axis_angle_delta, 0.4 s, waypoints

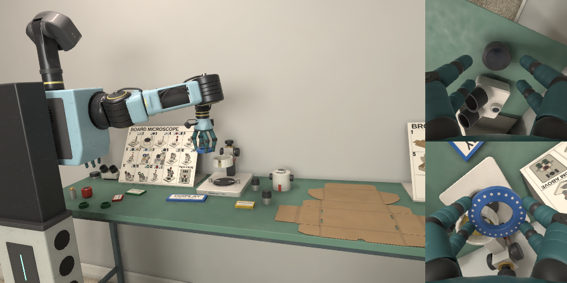R 490 -328 971, 0 1 -100, 55 83 1, 58, tips 19 -36 131, 19 38 131, -19 39 131, -19 -37 131. L 546 353 865, 0 0 -100, 94 35 0, 57, tips 19 37 131, 19 -37 131, -19 -37 131, -19 37 131. Base. Camera -696 -814 1262, 92 35 -20, 34 -94 -7

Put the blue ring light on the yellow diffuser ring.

right position: 3.0 -6.9 0.1; rotation: -0.13 -0.04 0.99 3.4; gripper: 4.3; thumb: 0.0 1.1 -0.1; index: 0.0 -1.7 -0.2; middle: 0.0 -1.8 -0.2; ring: 0.0 1.6 -0.3
left position: 0.0 0.0 0.0; gripper: 5.8; thumb: 0.0 0.0 0.0; index: 0.0 0.0 0.0; middle: 0.0 0.0 0.0; ring: 0.0 0.0 0.0
base: 0.0 0.0 0.0
